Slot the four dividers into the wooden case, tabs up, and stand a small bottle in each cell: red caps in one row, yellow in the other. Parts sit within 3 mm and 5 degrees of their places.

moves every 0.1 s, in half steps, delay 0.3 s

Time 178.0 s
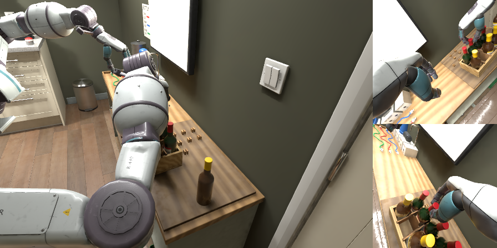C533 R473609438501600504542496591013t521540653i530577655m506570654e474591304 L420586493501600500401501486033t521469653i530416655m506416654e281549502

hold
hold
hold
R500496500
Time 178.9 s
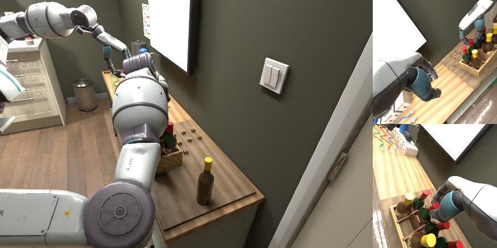C533 R473610438501600504542496591013t521540653i530577655m506570654e474592304 L420586493501600500401501486033t521469653i530416655m506416654e281549503

R504502501
hold
hold
hold
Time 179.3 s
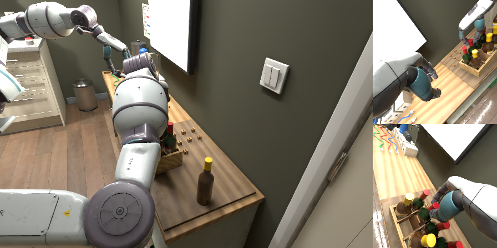C533 R473610439501600504542496591013t522540653i530577655m506570655e474592304 L420586493501600500401501486033t521469653i530416655m506416654e281549503

hold
hold
hold
hold
R500498500
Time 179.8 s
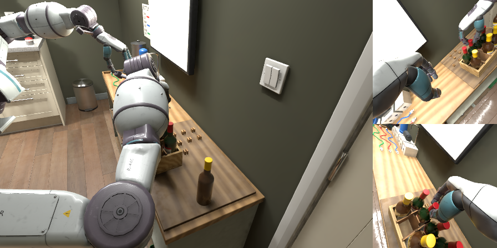C533 R473610439501600504542496591013t522540653i530578655m506570655e474592304 L420586493501600500401501486033t521469653i530416655m506416654e281549503

R500500500
R500502500
R500506500t501510497i499492497
R500506500t500503499i500497499m500499500
R500506500t500499500i500501500m500501500
hold
Ri500501500m500502500
